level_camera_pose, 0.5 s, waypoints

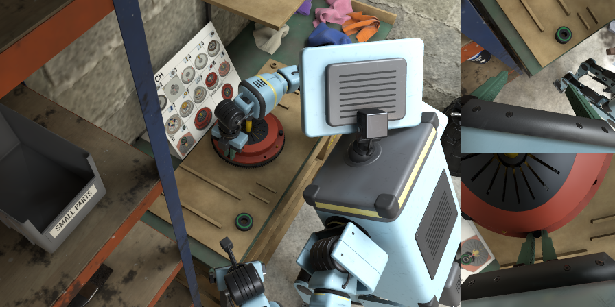R -4 1166 809, 0 100 0, 84 0 -55, 14. L 10 1083 381, -9 88 47, 98 0 19, 110. Base. Camera 1237, 0 82 57, 100 0 0
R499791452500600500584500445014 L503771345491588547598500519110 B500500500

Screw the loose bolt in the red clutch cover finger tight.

R499791453500600500546500411000
